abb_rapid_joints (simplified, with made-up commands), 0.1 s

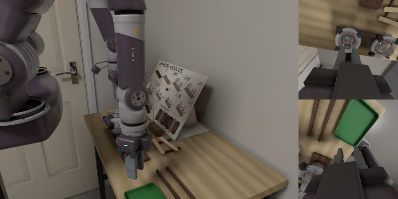R joints 12 24 39 116 -16 0 50, 315 -242 91, 0 0 -100, -72 -70 0, 32. L joints -12 19 25 115 -1 20 15, 371 123 175, 1 0 -100, 3 -100 0, 20. Torso joints 828. Base. Camera 161 -704 483, 37 86 -35, 92 -40 -1
T_ROB_R: MoveAbsJ [11.7,24.1,39.5,116.1,-15.6,0.2,49.8], v10, fine, tool0;
T_ROB_R: g_MoveTo 31.7;
T_ROB_L: MoveAbsJ [-12.2,19.4,24.7,115.3,-0.9,20.2,15.0], v10, fine, tool0;
T_ROB_L: g_MoveTo 19.8;
Set_torso [827.7];
Set_base [0.0,0.0,0.0];

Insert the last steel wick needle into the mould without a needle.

T_ROB_R: MoveAbsJ [11.6,24.3,39.2,116.1,-15.6,0.3,49.8], v20, fine, tool0;
T_ROB_L: MoveAbsJ [-11.9,21.7,21.8,110.2,0.2,26.3,16.1], v300, fine, tool0;
Set_base [-0.1,0.1,0.0];
